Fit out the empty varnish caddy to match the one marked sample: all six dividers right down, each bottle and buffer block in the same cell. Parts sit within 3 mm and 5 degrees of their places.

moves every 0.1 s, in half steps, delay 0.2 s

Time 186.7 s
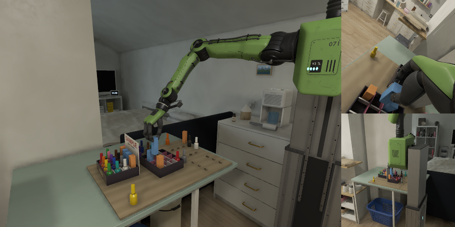C513 R481576460500600501421500439021t515528625i524563626m506564626r490542556e540472498

hold
R500504500
R500518500e500518500
R500532500e500532500
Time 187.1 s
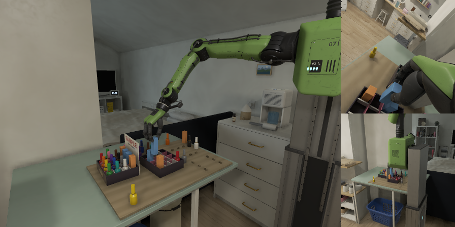C513 R481577460499600501421500439021t515528625i524563626m506564626r490542556e540473499

R500536500e500536500
R498528500e500530498
R500514500e498514498
hold
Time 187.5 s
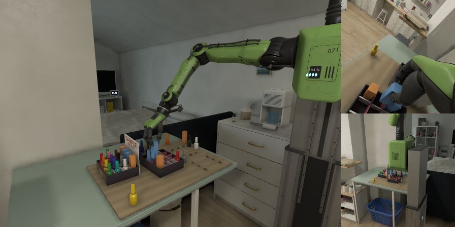C513 R481584460499600500421500439021t515528625i524563626m506564626r490542556e540480499

R502498498
hold
hold
R502502500498502500500
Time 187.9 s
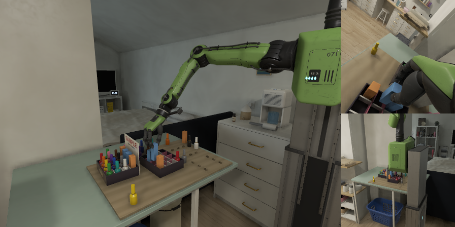C513 R481584460499600501421500439021t515528625i524563626m506564626r490542556e540480499

R504502500494504499500
R504500500494504501500
R502500500496504502500
hold
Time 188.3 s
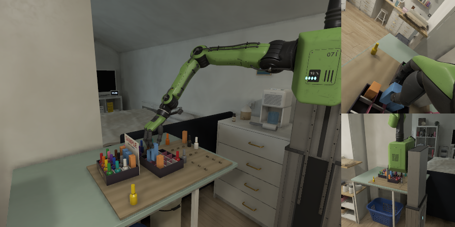C513 R482584460499600498420498440021t515528625i524563626m506564626r490542556e542482501

hold
hold
hold
R500504500
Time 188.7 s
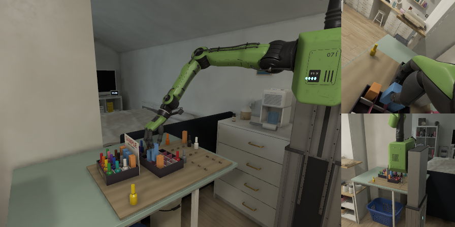C513 R482584460499600497419497441021t515528625i524563626m506564626r490542556e542482501

R500516500e500518500
R500532500e500532500
R500544500t503513496i499492497m499494497r499501500e500540500
R500544500e500544500
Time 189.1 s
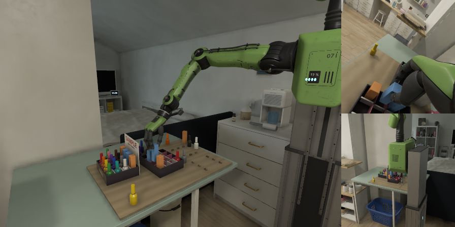C513 R482587460499600497419497441021t515528625i524563626m506564626r490542556e542486501

R498534500e498534498
R498516500t502513497m500496498e498518498
hold
R502498498
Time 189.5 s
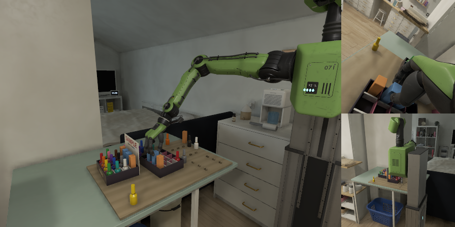C513 R482596460499600497419497441021t516527625i524562626m506563625r489543556e542493501

hold
hold
R504504500500500502500
R506506501501500506500
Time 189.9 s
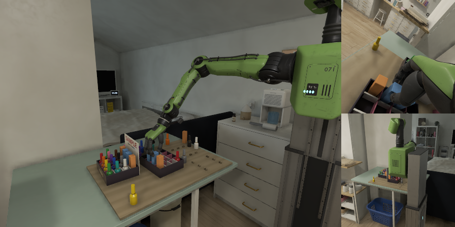C513 R482595460499600497419497441021t516527625i524562626m506563625r489543556e542493501

R506504501
hold
hold
hold
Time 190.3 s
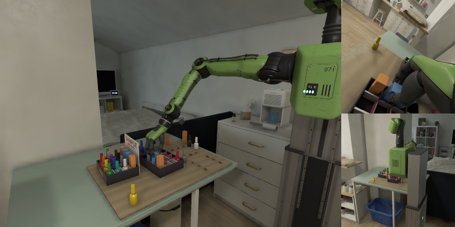C513 R483596460496600497419495441021t516527625i524562626m506563624r489543556e543494503

R500500500t500507498i499496499m500498499
Rt501500500i500500501m500499500
Rt500498500i500502500m500501500
Rt500497500i500503500m500503500
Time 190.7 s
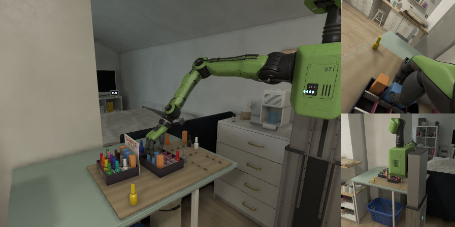C513 R483596460496600497419495441021t515527625i524563626m506564624r489543556e543494503

Rt500496500i500504499m500504500
Rt500494499i500508499m500507500r500499502
Rt500497500r501498506
Rr501497507
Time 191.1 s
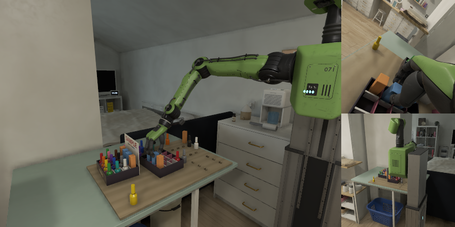C513 R483596460496600497419495441029t515523625i524566626m506567625r489543556e543494503

Rr501498506
Rm500500501r500499504
R500498500498498500500m500500501r500500503
R500494502494494497500
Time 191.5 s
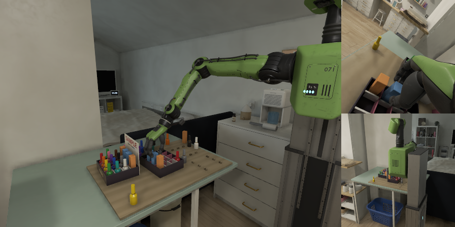C513 R483596460496600497419495441036t515521625i524572625m506572625r490540564e543494503

R498490502493488493500
R498482502489482491500
R501478510487478491500
R504480524487478491500
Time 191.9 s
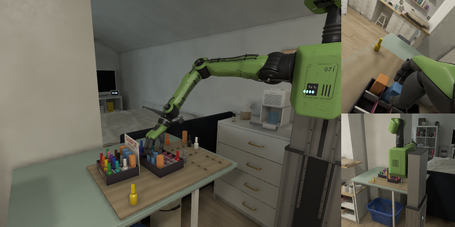C513 R482594460501600491425495435036t515521625i524572625m506572626r490540566e544494503

R508482543487478491500t500497500i499503501m500503500
R511484557489480491500
R516488572493482491500
R525494585495484492500i500501500
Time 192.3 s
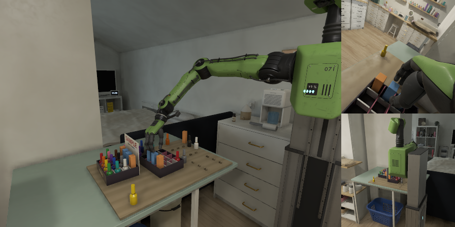C513 R484590467509598483435493425039t515520625i524574626m506573626r490540566e546497505

R532496593497488492500
R536498596499490494500
R538500596500492496500
R540500596502494496500
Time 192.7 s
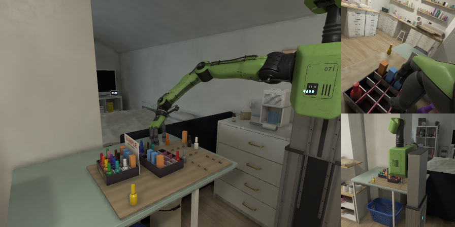C513 R491589488516597481444493418042t515518625i524575626m506575626r490540566e549501508

R542500594502496498500
R544500592504498500500
R546502590506500501500
R550500589506500503500
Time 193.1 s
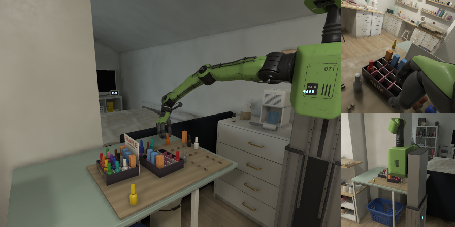C513 R499589507518597482446495416042t515518625i524575626m506575626r490540566e554505512

R552502589508500505500
R554504589509502507500
R557504585509502507500
R559506584509502509500
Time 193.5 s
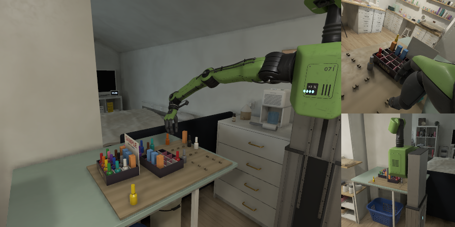C513 R511589530514598488445497416042t515518625i524575626m506575626r490540566e561509516

R556508575511504511500
R548510565509504513500
R538510550509502511500
R527508533507500509500
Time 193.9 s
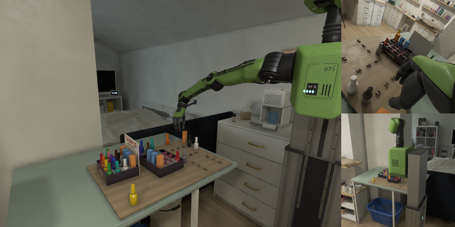C513 R523591547505600494443498418042t515518625i524575626m506575626r490540566e568515519

R515504517
R505502507502500502500
hold
hold
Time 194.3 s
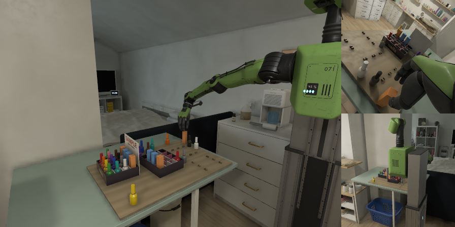C513 R527592552500600498444498417042t515518625i524575626m506575626r490540566e571517520

hold
R500506500500504500500t500501500i500499500
R500514502500508500500
R500518502502508500500
R500520500502506500500
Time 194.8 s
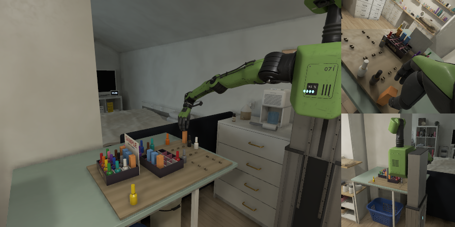C513 R527594552500600498441499419041t515519625i524575626m506575626r490540566e572517520

R500518498502504500500
R500514500504500500500t500505500i500495500m500495500
R500510500t500506500i500494500m500494500
R500508500502500502500i500493500
